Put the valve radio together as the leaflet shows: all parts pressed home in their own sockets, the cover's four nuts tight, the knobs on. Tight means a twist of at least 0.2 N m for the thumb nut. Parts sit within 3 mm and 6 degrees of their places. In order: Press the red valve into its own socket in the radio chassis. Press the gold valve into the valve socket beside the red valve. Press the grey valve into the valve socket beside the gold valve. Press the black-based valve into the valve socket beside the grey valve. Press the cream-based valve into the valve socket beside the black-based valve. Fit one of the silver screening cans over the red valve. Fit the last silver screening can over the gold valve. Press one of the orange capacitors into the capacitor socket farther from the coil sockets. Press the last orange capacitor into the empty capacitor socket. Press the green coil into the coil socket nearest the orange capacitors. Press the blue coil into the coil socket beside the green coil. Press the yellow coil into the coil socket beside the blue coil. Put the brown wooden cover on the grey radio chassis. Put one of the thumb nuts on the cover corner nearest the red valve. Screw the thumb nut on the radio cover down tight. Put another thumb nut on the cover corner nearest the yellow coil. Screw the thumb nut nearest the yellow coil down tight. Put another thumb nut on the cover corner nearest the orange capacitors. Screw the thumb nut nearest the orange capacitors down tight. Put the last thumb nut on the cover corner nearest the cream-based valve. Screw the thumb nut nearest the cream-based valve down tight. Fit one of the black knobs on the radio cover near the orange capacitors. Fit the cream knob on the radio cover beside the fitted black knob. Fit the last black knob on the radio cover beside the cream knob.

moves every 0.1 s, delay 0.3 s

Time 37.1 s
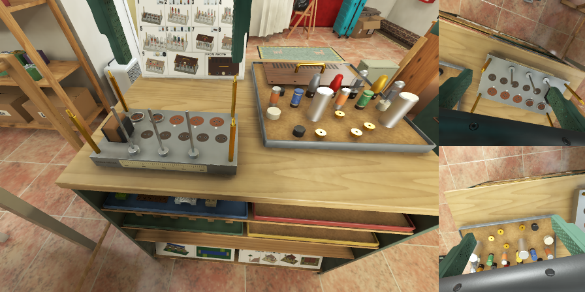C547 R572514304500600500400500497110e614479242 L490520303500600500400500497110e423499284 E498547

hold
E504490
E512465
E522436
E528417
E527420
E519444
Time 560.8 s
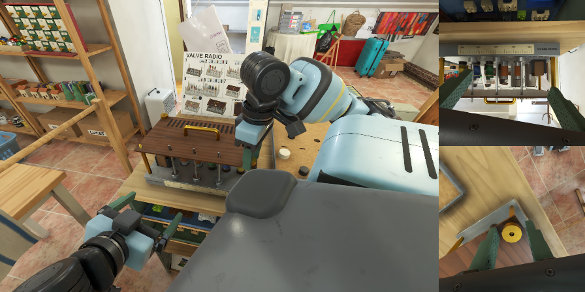C540 R525582332501600500448500415039e594559343 L469593308521545587408480533110e405559204 E445540

R505487502e501495500
R509490504e505500497
R511495505e510500494
R512499506e513499491
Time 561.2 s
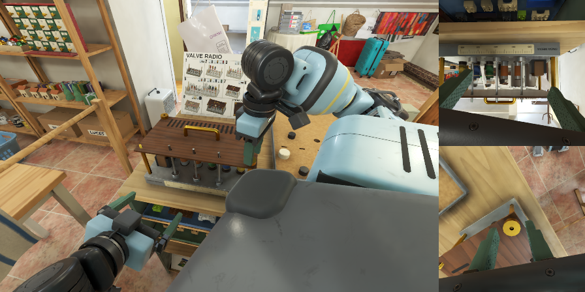C540 R526577332501600500448500415039e595554343 L469593308521545587408480533110e405559204 E445540

R512502506e514500490
R513502507500499500500e516501488
R518504509e519502485
R522504512500498500500e522502482
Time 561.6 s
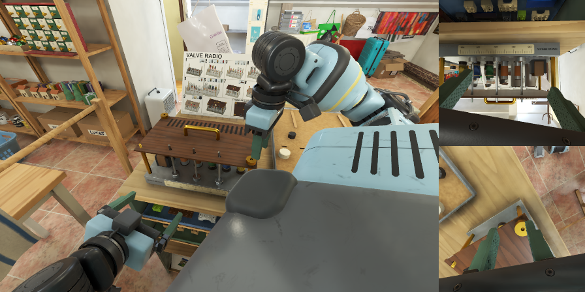C540 R531574334500600500448500415039e598554341 L469592308521545587408480533110e405559204 E445540

R525505513500497499500e522504480
R526503514501495500500e521504478
R528506514501494500500e523503475
R532509513500494500505e524503472
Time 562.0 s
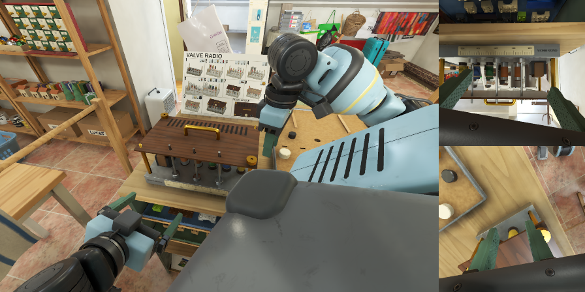C540 R534578340501600499450500413039e602557336 L464595309520545587408480532110e401562205 E445540

R536506512500494500500e524500469
R538504511500494500500e524496466
R540505511501493500500e523494464
R543508510501493499500e522493461
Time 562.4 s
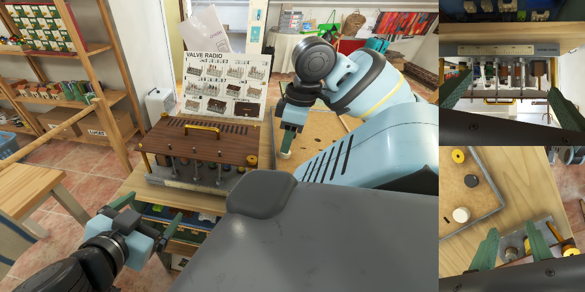C540 R547581346500600500458500409039e612558326 L465595309520545587408480532110e401561205 E445540

R547509507500492499500
R548507504500492500500
R547508503500492500500e511507464
R546507503500492500500 Le501499500
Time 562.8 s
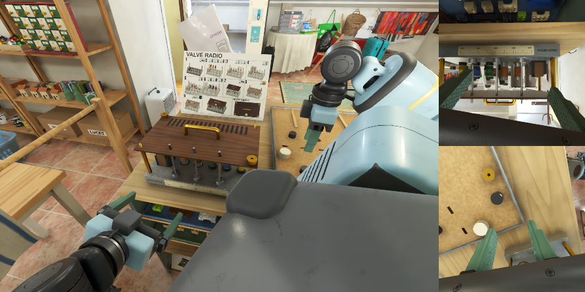C540 R565583350500600500467500406044e622556310 L465594309520545587408480532110e401561205 E445540

R544506502500493500500
R541506502501494500500e507492472
R538509501500494499500
R536507500500494499500
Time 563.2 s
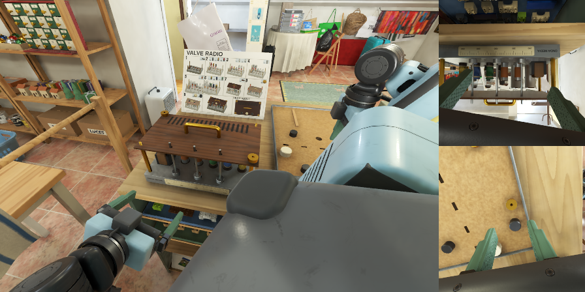C540 R586585351499600500478500402044e628557294 L465593309521545587408479532110e401561206 E445540

R533507501501494500500
R531506501501495500500
R529505501
R527506500
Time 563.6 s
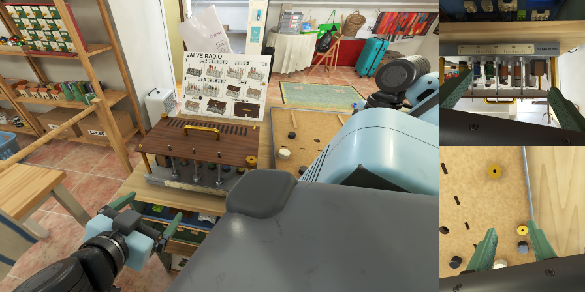C540 R606588350500600500487500401044e634555283 L469593308521545587408480533110e405559204 E445540

R524508499
R521511500
R516514501
R511516502
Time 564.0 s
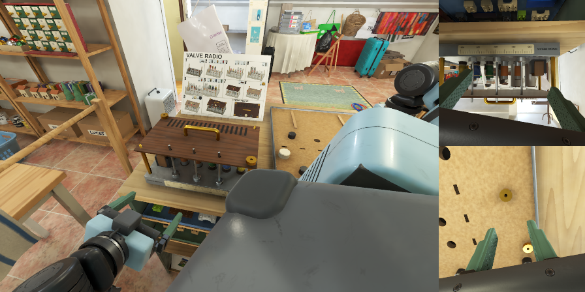C540 R618590350500600501490501400044e634556278 L469593308521545587408480533110e405559204 E445540

R507516502
R504515501
R502513501
R501512501
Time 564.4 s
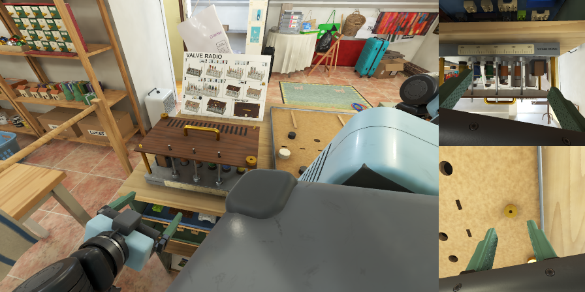C540 R624597351500600501490500400044e634557276 L469593308521545587408480533110e405559204 E445540

R500510501
R500508500
hold
hold
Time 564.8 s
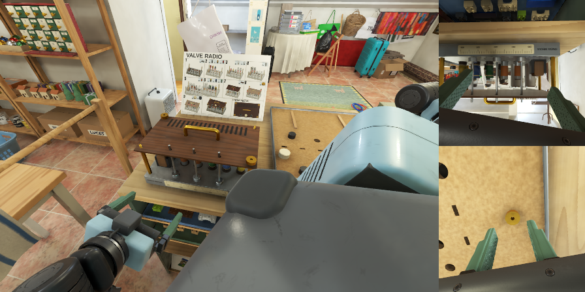C540 R625602351500600501490501400044e634559276 L469593308521545587408480533110e405559204 E445540

hold
R500506500
R500512500
R500514499
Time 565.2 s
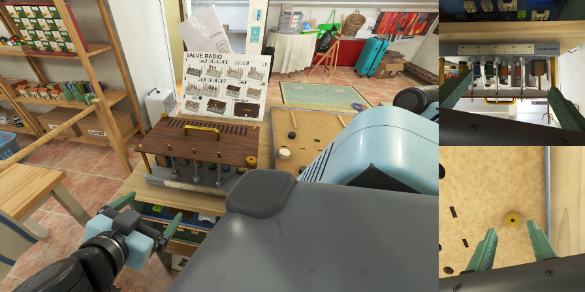C540 R625604351500600501490501400044e633560275 L469593308521545587408480533110e405559204 E445540

R500514499
R500515499
R501515499
R501513499
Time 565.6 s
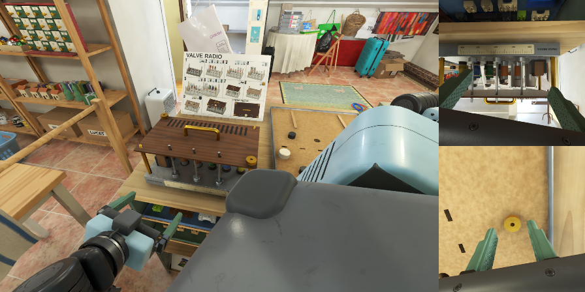C540 R625608351500600501490501400044e633562275 L469593308521545587408480533110e405559204 E445540

R500510500
hold
hold
R500500500
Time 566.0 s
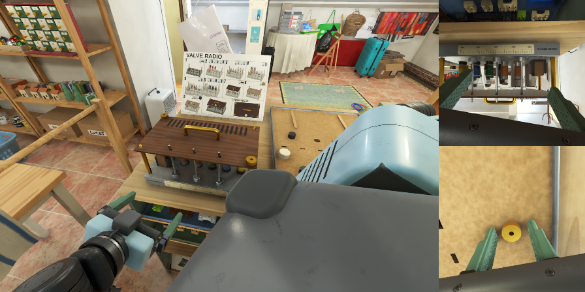C540 R626614351500600501490501400044e633564274 L469593308521545587408480533110e405559204 E445540

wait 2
R500500500499500500493
hold
R500500500500500500493
hold
R500500500500500500493
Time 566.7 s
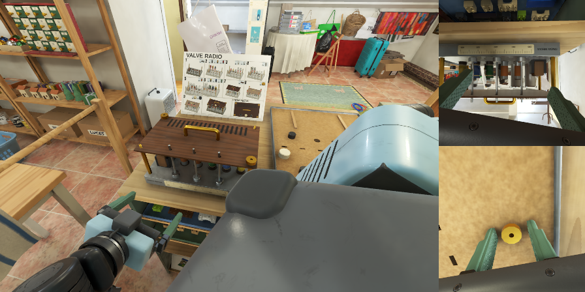C540 R626615351500600500490500400039e633565274 L469593308521545587408480533110e405559204 E445540

hold
R500500500500500500493
hold
hold
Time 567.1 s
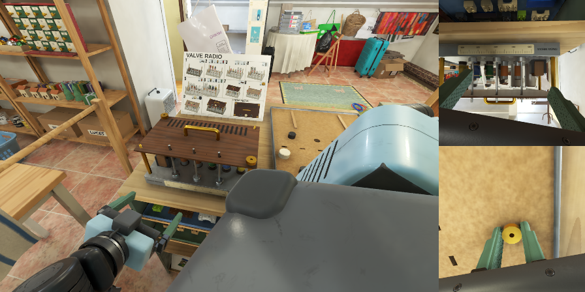C540 R626615351500600500490500400026e633565274 L469593308521545587408480533110e405559204 E445540

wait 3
R500495500
R500489500
R499484500
R499481500
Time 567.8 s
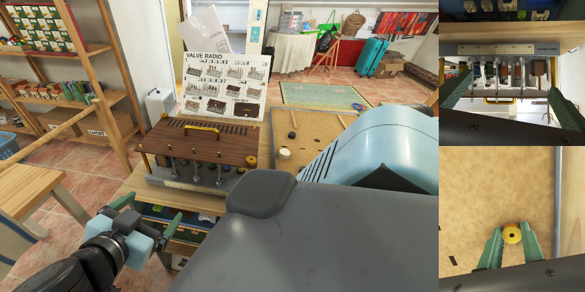C540 R626615351500600500490500400025e633565274 L469593308521545587408480533110e405559204 E445540

R500477500
R498474500
R492470500
R485468499
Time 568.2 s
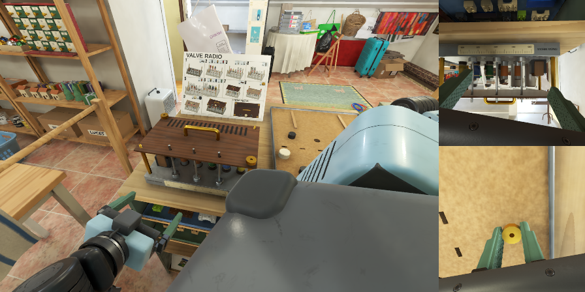C540 R625609351500600500490500400025e633562275 L469593308521545587408480533110e405559204 E445540

R477471500
R470475500
R462480500
R457484499
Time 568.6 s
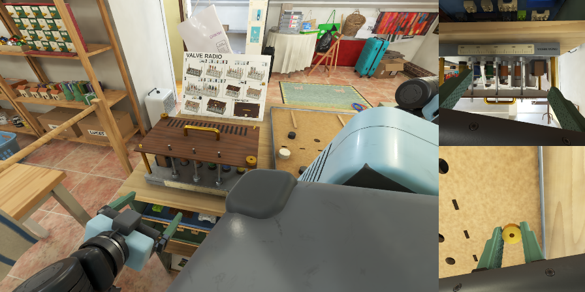C540 R622596351500600500490500400025e634558276 L469593308521545587408480533110e405559204 E445540

R454486499
R452486499
R449486501
R446486502
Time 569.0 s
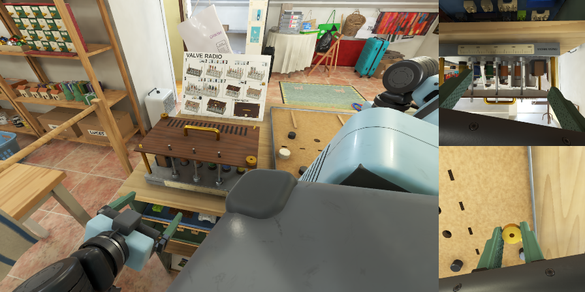C540 R607587351500600500490500400025e634555282 L469593308521545587408480533110e405559204 E445540

R447488501
R449490500e488489537
R450491499
R450491498
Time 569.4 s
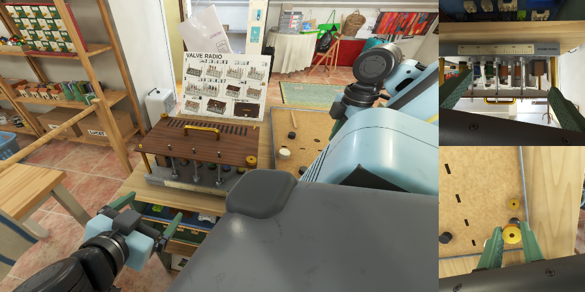C540 R585581351500600500490500400025e631552295 L469593308521545587408480533110e405559204 E445540

R450490498
R450491497
R450492495
R449493494
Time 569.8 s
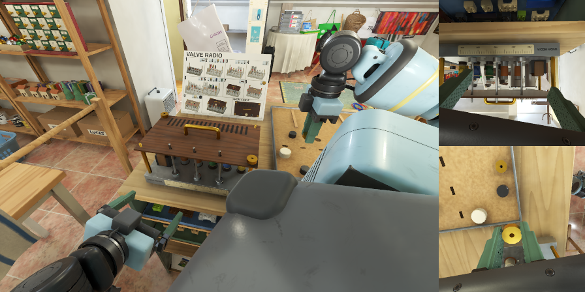C540 R559578352500600500491500400025e620549314 L465594309520545587408480532110e401561206 E445540

R447493495
R447493496
R447495496
R448496497e454487529
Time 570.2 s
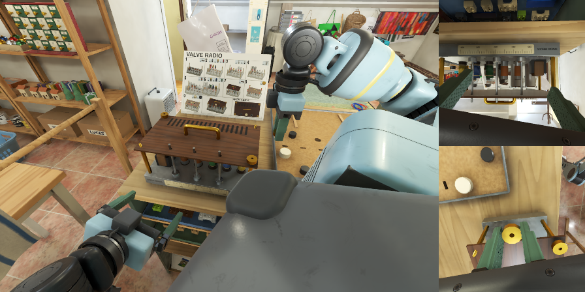C540 R537575350500600500491500400025e607546332 L465594309520545587408480532110e401561206 E445540

R448497496e455482523
R449498495e455480519 Le500501499
R451500496
R448495499
